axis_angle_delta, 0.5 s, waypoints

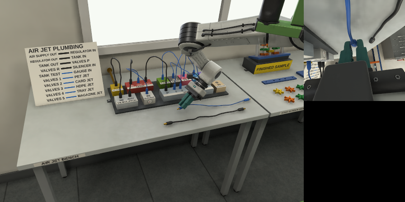R 726 -118 49, 40 58 -71, -83 56 0, 12. Base. Camera 419 825 755, 37 -73 -57, -88 -47 2

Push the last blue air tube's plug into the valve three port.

position: 1.7 -3.6 5.7; rotation: -0.73 0.31 0.61 36.8; gripper: 0.0
base: 0.0 0.0 0.0
